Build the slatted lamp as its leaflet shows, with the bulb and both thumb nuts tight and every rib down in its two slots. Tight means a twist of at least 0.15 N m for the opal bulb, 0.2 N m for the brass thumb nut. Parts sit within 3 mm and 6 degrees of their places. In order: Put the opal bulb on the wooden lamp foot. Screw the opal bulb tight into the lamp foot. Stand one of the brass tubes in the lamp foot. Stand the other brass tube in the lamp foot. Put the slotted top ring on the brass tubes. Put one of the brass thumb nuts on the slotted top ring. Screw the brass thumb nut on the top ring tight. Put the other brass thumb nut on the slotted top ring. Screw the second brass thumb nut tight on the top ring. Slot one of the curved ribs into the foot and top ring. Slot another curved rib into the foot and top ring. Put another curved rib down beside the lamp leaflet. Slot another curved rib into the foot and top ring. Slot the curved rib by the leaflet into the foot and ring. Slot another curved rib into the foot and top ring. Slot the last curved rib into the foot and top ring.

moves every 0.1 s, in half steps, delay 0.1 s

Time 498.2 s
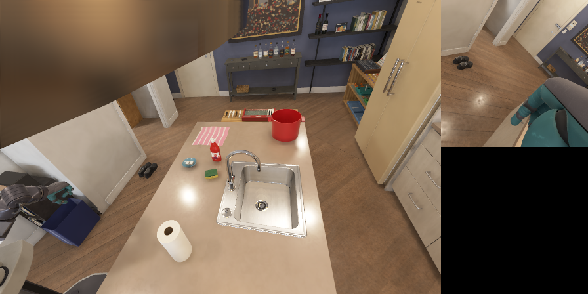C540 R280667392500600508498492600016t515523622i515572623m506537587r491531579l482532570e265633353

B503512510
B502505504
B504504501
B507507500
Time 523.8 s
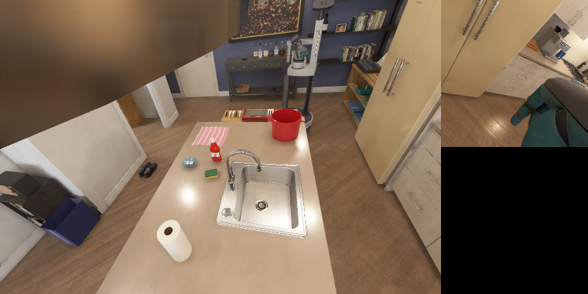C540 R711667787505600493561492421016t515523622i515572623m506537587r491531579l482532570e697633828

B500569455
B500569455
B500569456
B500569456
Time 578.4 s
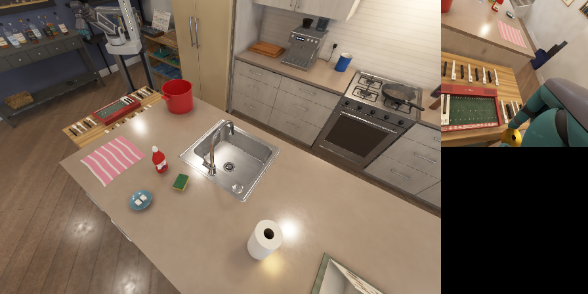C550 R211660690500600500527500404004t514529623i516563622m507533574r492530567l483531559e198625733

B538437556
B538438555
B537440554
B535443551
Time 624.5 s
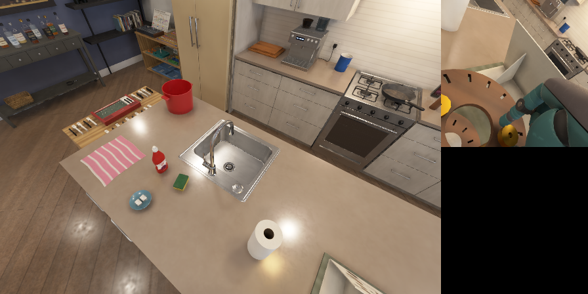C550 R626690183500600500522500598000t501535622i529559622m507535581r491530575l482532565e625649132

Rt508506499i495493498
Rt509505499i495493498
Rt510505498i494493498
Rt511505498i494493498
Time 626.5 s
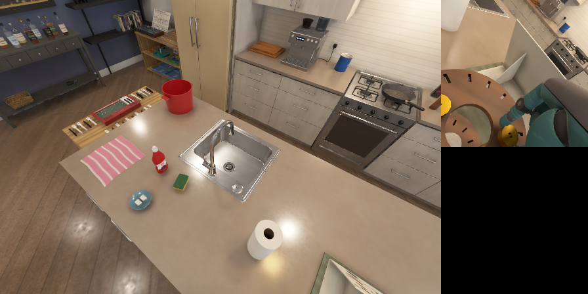C550 R626690183500600500522500598000t502535622i528559622m507535582r491530575l482532565e625649133

Rt509506499i495493498
Rt510506498i495493498
Rt511506498i494493498
Rt512506498i494493498
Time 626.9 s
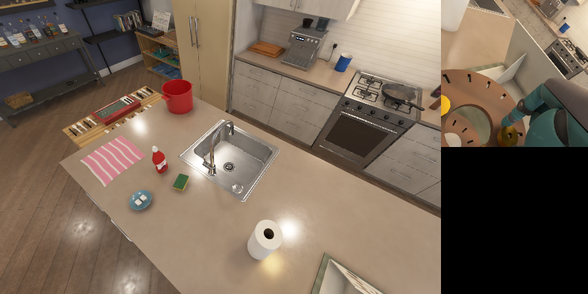C550 R626690184500600500521500598000t504533622i526561623m507535581r491530575l482532565e625649133

Rt512507497i493492497
Rt511508497i494491498
Rt510509497i496490498
Rt505498500i497501500
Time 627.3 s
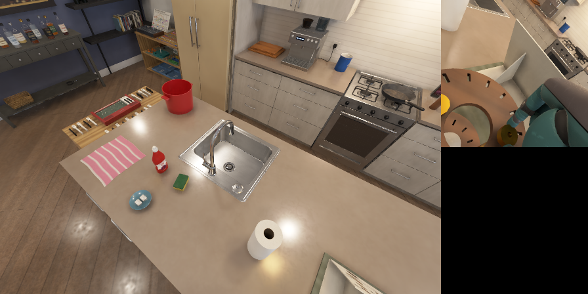C550 R627690183500600500522500598004t512530622i517564623m507535581r491530575l482532565e625649132

Rt503496500i498503500
Rt502494500i499505501
Rt499496500i502504501
Rt492499500i508501501
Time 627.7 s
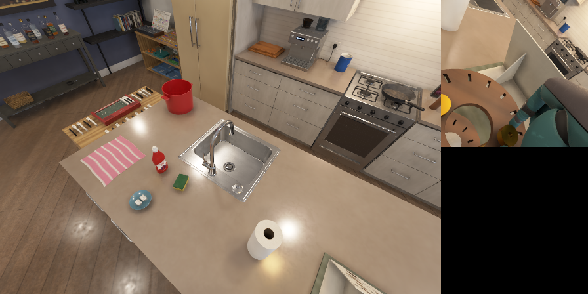C550 R626690183500600500521500598012t514525622i516568623m507535581r491530575l482532565e625649132

Rt487504500i513496500
Rt486508500i514493499
Rt491509500i508492499
Rt500509499i501491498
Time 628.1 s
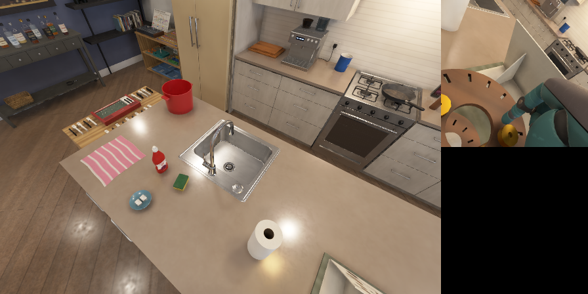C550 R626690183500600500522500598001t499532623i531561622m507535581r491530575l482532565e625649132

Rt506511499i495490498
Rt509511498i494489497
Rt508507499i494492498
Rt509506499i495493498
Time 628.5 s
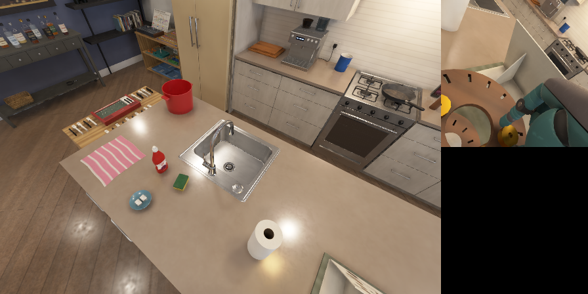C550 R626690183500600500522500598000t502535622i529559622m507535581r491530575l482532565e625649133

Ri494493498
Rt510505498i494493498
Rt511506498i493493498
Rt511506497i493492497
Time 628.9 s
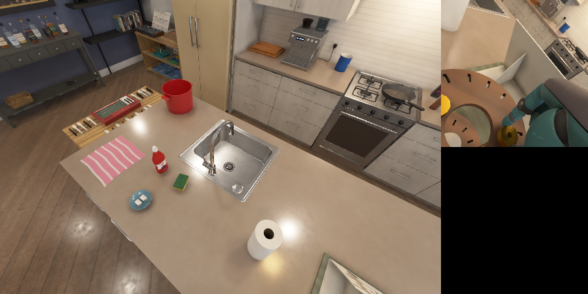C550 R626690183500600500522500598001t506533622i524562623m507535581r491530575l482532565e625649132

Rt511507497i494491497
Rt510508497i495490498
R502500501t509509497i498490498
Rt504497500i498502500
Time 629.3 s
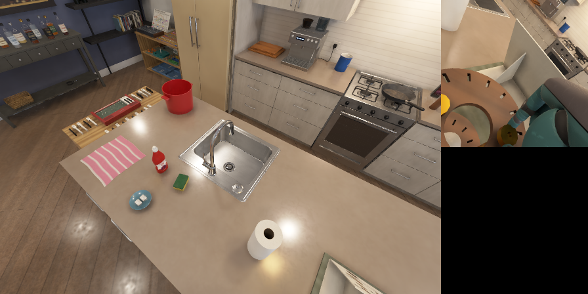C550 R627690183500600500522500598004t513530622i516564622m507535581r491530575l482532565e625649132

Rt502494500i500505501
Rt501495500i501505501
Rt495497500i505503501
Rt489502500i511498501
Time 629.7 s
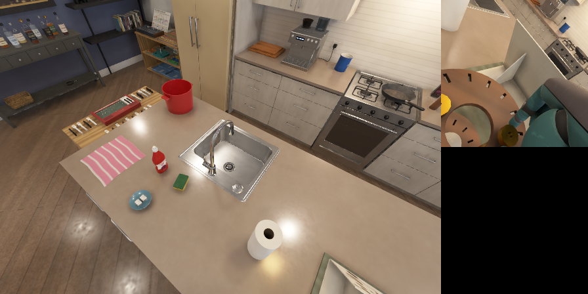C550 R626690183500600500521500598012t513525622i517568623m507535581r491530575l482532565e625649132

Rt485506500i514494500
Rt489509500i511492499
Rt496509500i504492499
Rt504510499i497491498
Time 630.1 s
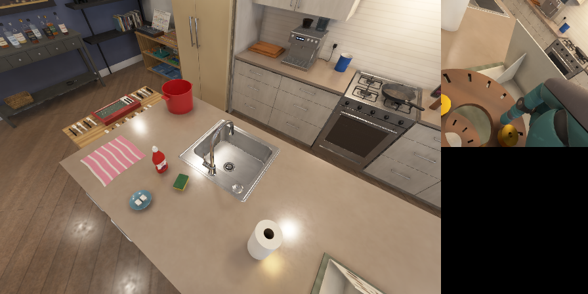C550 R626690183500600500522500598000t499533622i531560622m507535582r491530575l482532565e625649132

Rt508511498i494489497
Rt509507499i494492498
Rt509506499
Ri495493498
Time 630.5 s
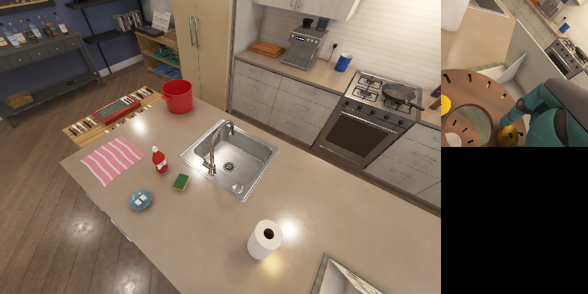C550 R626690183500600500522500598000t502534622i528560622m507535581r491530575l482532565e625649133

Rt509506498i494493498
Rt510506498i493492498
Rt511506497i493492497
Rt511507497i494491497
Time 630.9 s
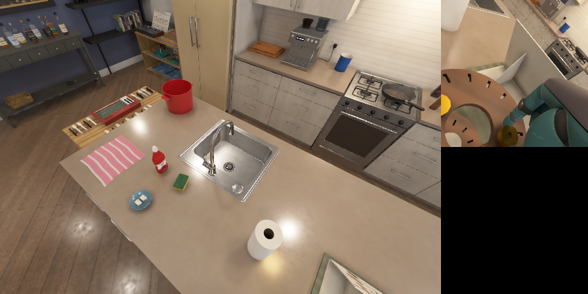C550 R626690183500600500521500598003t508531623i522563623m507535581r491530575l482532565e625649132

Rt509509497i495490498
Rt508510497
Rt503499500i498501500
Rt501496499i499504500
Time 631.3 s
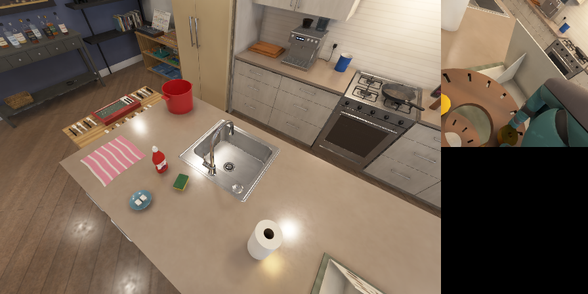C550 R626691183500600500521500598005t515529623i516564623m507535581r491530575l482532565e625650132

Rt500495499i499505500
Rt497497500i503503501
Rt491500500i509500501
Rt486505500i514496500
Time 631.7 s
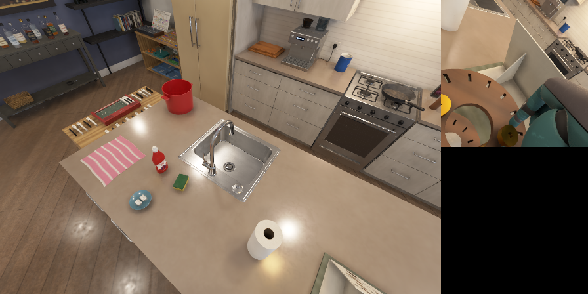C550 R626690183500600500522500598012t511525622i519568623m507535581r491530575l482532565e625649132

Rt486508500i513493499
Rt493508500i507492499
Rt501509499i499491498
Rt507511499i494489498
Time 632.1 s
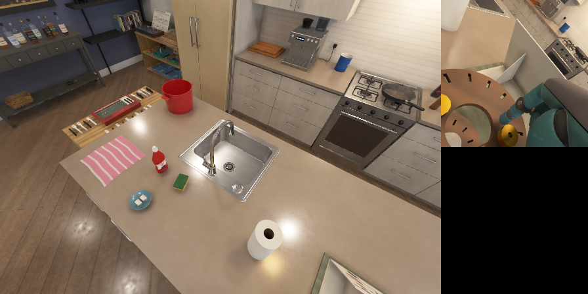C550 R626690183500600500522500598000t500534622i530559622m507535582r491530575l482532565e625649132

Rt509511498i494490497
Rt508506499i495493498
Rt508505499
Rt509505499i495494498
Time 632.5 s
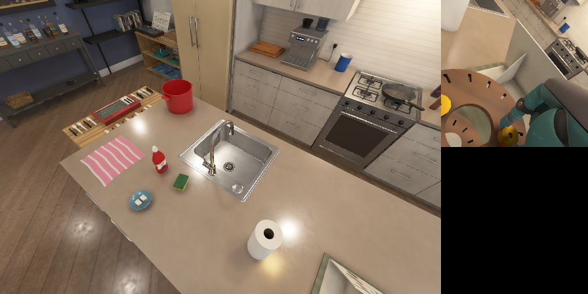C550 R626690183500600500521500598000t503535622i528559622m507535581r491530575l482532565e625649133

Rt509505498i495493498
Rt510506498i494493498
Rt510506498i494493498
Ri494492498
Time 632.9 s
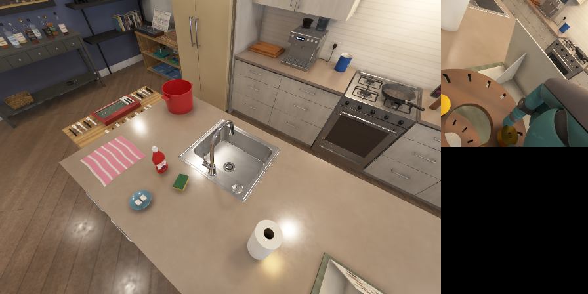C550 R626690183500600500521500598002t509531622i522563623m507535581r491530575l482532565e625649132

Rt509508497
Ri497491498
Rt501497500i499503500
Rt499495500i500506500
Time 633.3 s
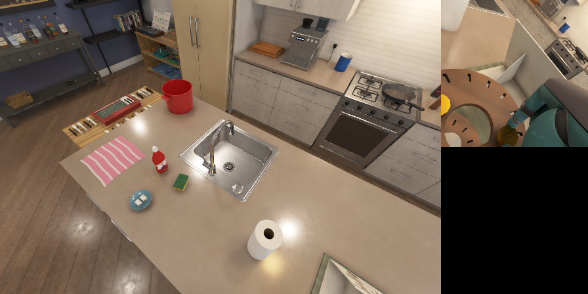C550 R626690183500600500521500598005t512529622i518563623m507535581r491530575l482532565e625649133

Rt498496500i503505500
Rt494499500i506502500
Rt490503499i510497499
Rt488506500i511494500
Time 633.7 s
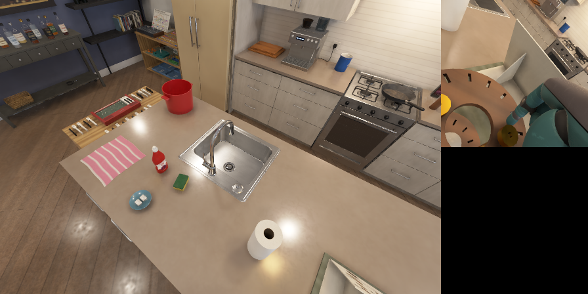C550 R626690183500600500522500598010t506526622i524567623m507535581r491530575l482532565e625649132

Rt492507500i507493500
Rt499508500i501492499
Rt506510499i496490498
Rt509511498i494489497
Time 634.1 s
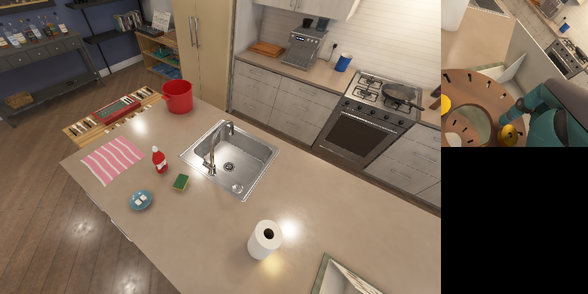C550 R626690183500600500522500598000t501535622i530558622m507535582r491530575l482532565e625649132

Rt509507499i495493498
hold
hold
Ri496493498
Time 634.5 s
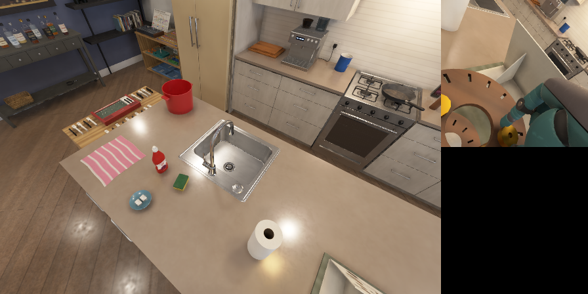C550 R626690183500600500521500598000t503535622i528559622m507535581r491530575l482532565e625649133

Rt507506499
Ri496493498
hold
Ri496493498
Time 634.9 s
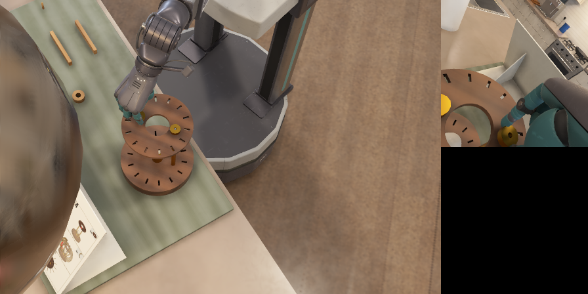C565 R478899453500600500445500417000t504534622i527560622m507535581r491530575l482532565e497858500

Rt507506498
Rt504507498i497492498
Rt500502499i500498499
Rt496497500i503503500
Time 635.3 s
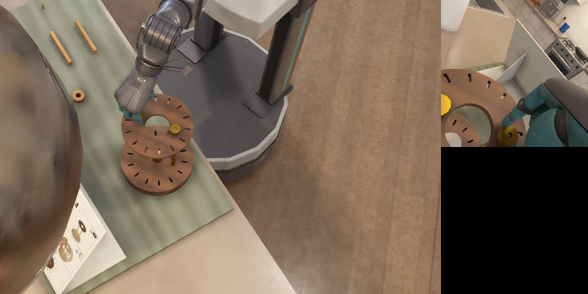C565 R478899453500600500445500417000t504533622i526561622m507535581r491530575l482532565e497858500

Rt497496500i503504500
Rt501494500i499505500
Rt507493500i493506500
Rt511494500i488505500
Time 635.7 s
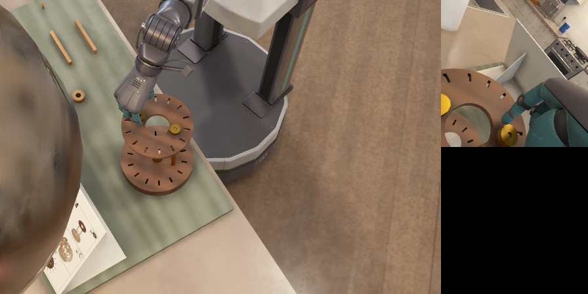C565 R478899453500600500445500417009t506527622i524567622m507535581r491530575l482532565e497858500

Rt501500500i499500500
Rt500501500i500500501m500500501
Rt505500500i496501501m499502505r500501503l500500504
Ri493503500l500501505
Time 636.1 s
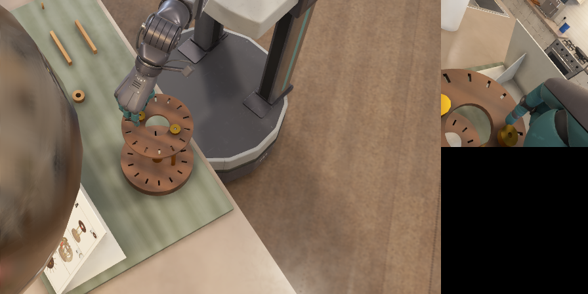C565 R478899453500600500445500417010t509526622i521569623m507535583r491530575l482532565e497858500

Rt506506500i494502500r500501503l500501505
Ri498497500
Ri500493499
Rt500501499i500493499l500500501
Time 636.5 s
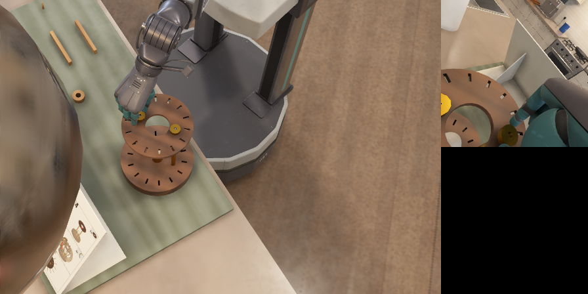C565 R478899453500600500445500417007t515529623i516566623m506537586r491531579l482533570e497858500

Rt500500499
Rt501505498i499500500r500500499
Rt501511497i500496499m500499498r500499497l500500499
Rt501515496i501492499m501498496r500499496l501499496
Rr500499496
Rt501512496i501492498m500498496r500499496l502499496
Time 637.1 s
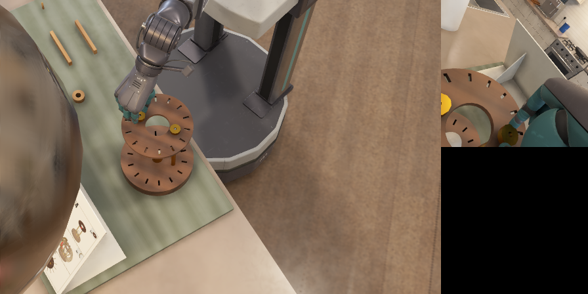C565 R478899453500600500445500417005t515530622i515565623m506535584r491530576l482532568e497858500

Ri501491498m500498496r500499496l501500496
Rm500499496r500499496l501500496
Rm500499496r500499496l501499496
Rm500499496r500499496l501500496
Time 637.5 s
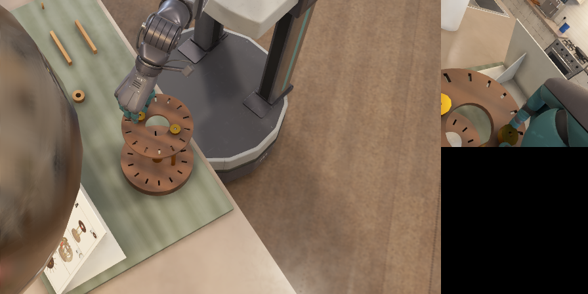C565 R478899453500600500445500417004t515530622i515565622m507533579r492529571l483531562e497858500

Rm500499496r500499496l500500496
Rm500499496r500499496
Rt501512497m500499496r500500496l500500498
Rm500499496r500500496
hold
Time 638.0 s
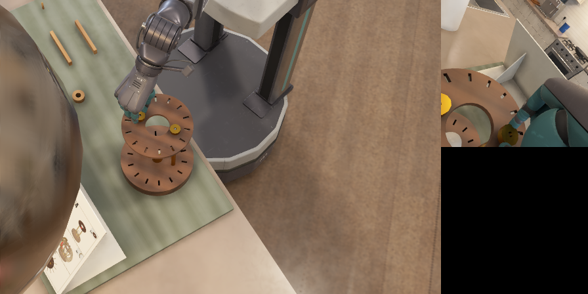C565 R478899453500600500445500417003t515530622i515564622m507532572r492528566l483531557e497858500

Rm500500497r500500497
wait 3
Rt501510497i501491498m500500501r500500501
Rt500499500i500501500m500500503r500500503l500500502
Rt499495500i500505500m500501504r500500504l500500503
Rt495496500i504504500m500501504r500501504l500500504
Rt490500500i510501500m500501504r500501503
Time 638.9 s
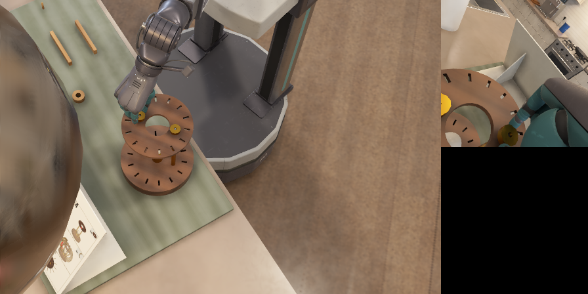C565 R478899453500600500445500417008t514527622i516567622m507533573r492528568l483531559e497858500

Rt486505500i514495500r500501503l500500503
Rt487508500i512493500m500501503
Rt495509500i505492500r500500502l500501502
Rt504511499i498490498m500501502r500500502l500501502
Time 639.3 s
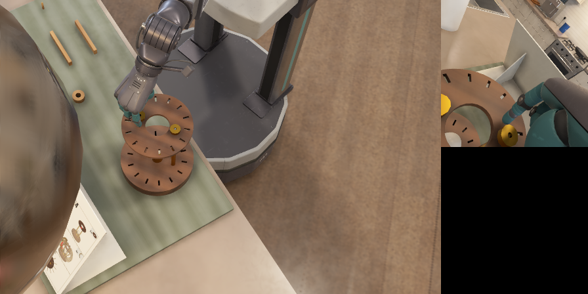C565 R478899453500600500445500417002t499531623i531563623m507534577r492529572l483531562e497858500

Rt509512498i493488497
Rt511509499m500500502
Rr500501501l500500501
Rt510507499i495492498
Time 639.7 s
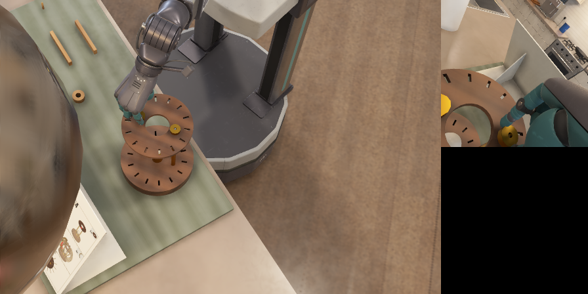C565 R478899453500600500445500417000t502535623i528559622m507535578r492529573l483532563e497858500

Rt510508498i494492498
Rt511508497i494492497
Rt512509496i494491497
Rt513510496i495491497
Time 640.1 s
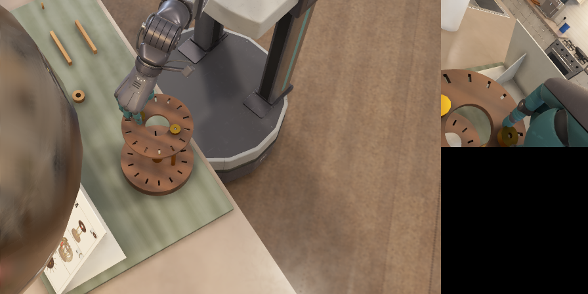C565 R478899453500600500445500417001t505532623i524561623m507534580r492530574l483532564e497858500

Ri495490497r500500501
Rt510512496i496489497m499500501l500500501
R498500500t504500500i496501500
Rt503498499i499503500
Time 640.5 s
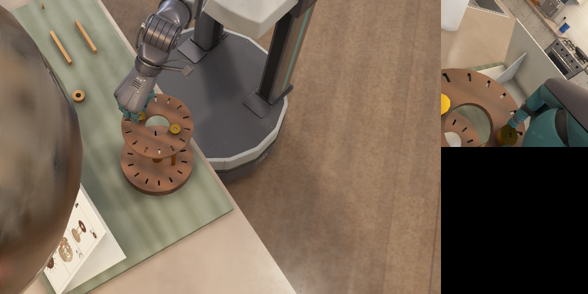C565 R477899453500600500445500417005t513529623i516564622m506534580r492530575l483532564e497858501

Rt501496499i500505500
Rt499497500i503504500
Rt493500500i508501500
Rt487504500i512497500
